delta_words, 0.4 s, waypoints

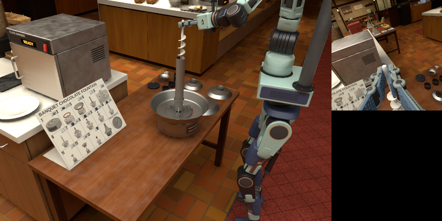R 85 339 1248, -67 30 68, 71 0 70, 8. Base. Camera 923, 1 54 84, 100 -1 0

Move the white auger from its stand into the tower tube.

R right 1 down 11 tipaway 0 close 8 B500500500
